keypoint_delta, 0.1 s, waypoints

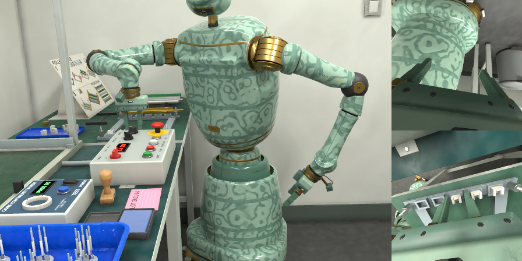R -240 370 1467, 0 100 1, -100 0 6, 34. L 334 680 1513, -59 77 24, -37 1 -93, 110. Base. Camera 1165, -1 25 97, 100 4 0

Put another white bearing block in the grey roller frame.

R500500500493500499508500498 L500500499 B500500500
